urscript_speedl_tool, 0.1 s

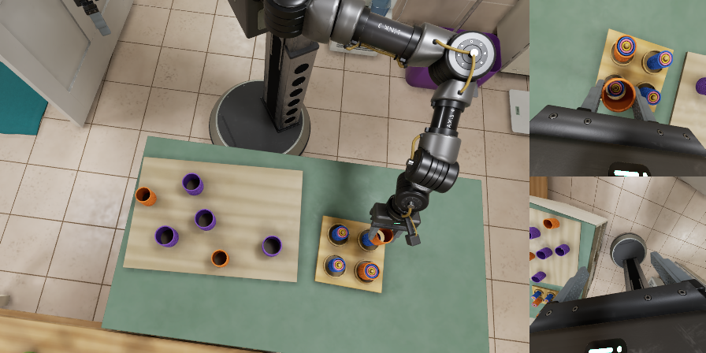R -364 673 591, 0 100 0, -41 0 91, 110. L 350 966 115, -5 92 -38, -99 0 13, 47. Camera 1101, 3 96 28, 100 -3 0

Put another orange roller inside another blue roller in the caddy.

speedl(in_tool([0.000, 0.000, 0.000, 0.00, 0.00, 0.00]), a=5) # right
rq_move(0) # right
speedl(in_tool([-0.028, 0.003, 0.065, 0.00, 0.00, 0.00]), a=5) # left
rq_move(168) # left
